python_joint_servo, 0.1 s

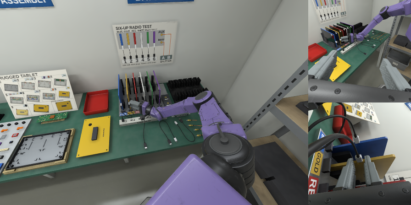R joints 61 56 71 71 96 -54 -73, 648 -333 894, 92 39 1, 0 0 100, 23. L joints 149 108 41 127 -14 -76 128, 383 217 1187, 13 -95 -29, -98 -8 -18, 94. Torso joints 819. Base. Head -42 47. Camera 109 -53 1535, 50 -46 -73, -67 -74 0
right.servo_j([1.059, 0.969, 1.245, 1.247, 1.684, -0.937, -1.280])
right.gripper.move(0.023)
left.servo_j([2.600, 1.883, 0.707, 2.223, -0.245, -1.333, 2.235])
left.gripper.move(0.094)
torso.move(0.819)
base.move(0.000, 0.000, 0.000)
head.move(-0.738, 0.819)

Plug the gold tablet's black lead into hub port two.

right.servo_j([1.040, 1.086, 1.229, 1.374, 1.665, -0.999, -1.295])
left.servo_j([2.600, 1.884, 0.709, 2.224, -0.246, -1.333, 2.236])
